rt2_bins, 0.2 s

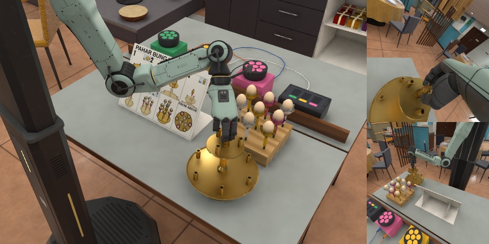R 330 -451 256, 0 0 -100, -66 -75 0, 20, tips 19 34 148, 31 75 149, 8 73 150, -13 51 68. Base. Camera -371 -978 1060, 52 54 -66, 72 -69 0

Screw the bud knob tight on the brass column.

0 128 128 128 128 128 108 242 128 128 128 128 128 128 128 128 128 128 128 128 128 128 128
